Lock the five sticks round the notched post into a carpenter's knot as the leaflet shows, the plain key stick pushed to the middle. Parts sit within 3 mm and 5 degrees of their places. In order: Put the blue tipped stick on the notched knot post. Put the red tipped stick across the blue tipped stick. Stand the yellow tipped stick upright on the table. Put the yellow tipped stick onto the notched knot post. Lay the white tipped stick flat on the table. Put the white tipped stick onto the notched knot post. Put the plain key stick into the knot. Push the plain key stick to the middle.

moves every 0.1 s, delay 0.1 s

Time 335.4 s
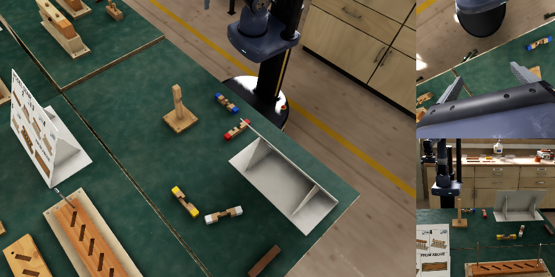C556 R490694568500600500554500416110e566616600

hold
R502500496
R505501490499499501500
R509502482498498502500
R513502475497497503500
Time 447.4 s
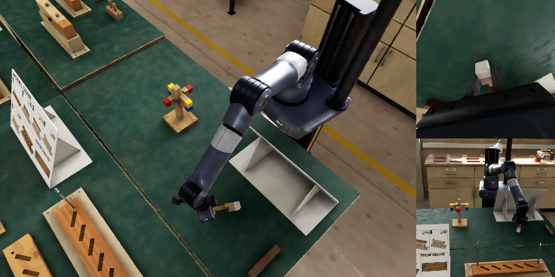C556 R500768352521597512480493598025e530661399

R486485519504509515500
R486485519505509515500
R486485520505508515500
R486484520505508515500
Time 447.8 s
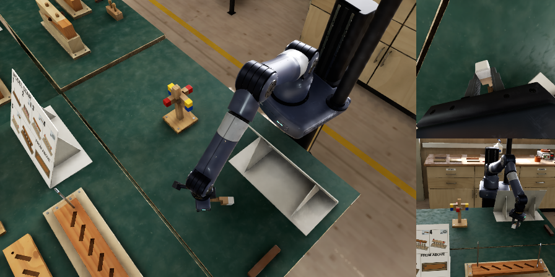C556 R494762360501599516496484599025e533650402

R486484520505509515500
R486484520505509516500
R487484520505508516500
R487484520505508515500
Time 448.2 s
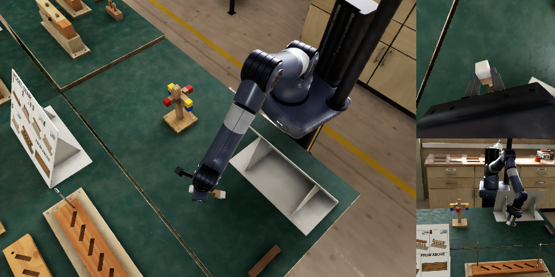C556 R487756368482595525513477597025e536643404

R487486520505509515500
R487487520504509515500
R486489521504508515500
R486491523505508515500
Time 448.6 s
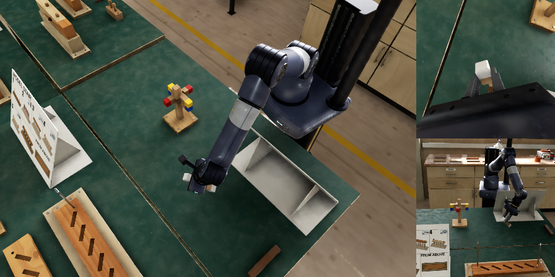C556 R482750376465587534531476592025e538640405

R486495523505509515500
R486497524505509515500
R485498524505509515500
R486498524505509516500
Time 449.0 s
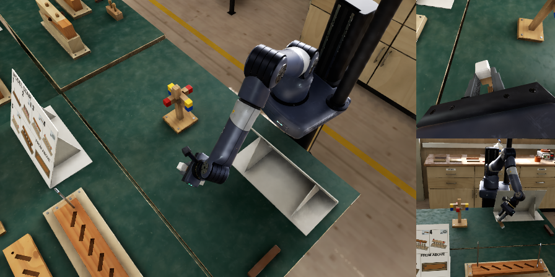C556 R475747386452574546547478585025e537641405

R486498524505508516500
R487498524505508515500
R487498524504509515500
R487498523504509515500
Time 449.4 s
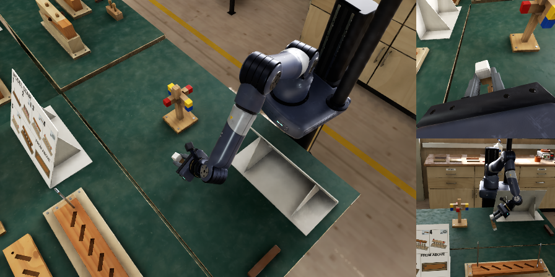C556 R469747396443558558562485577025e534646403

R488499522504508514500
R489501521504507513500
R491504519504506511500
R494506514503505509500
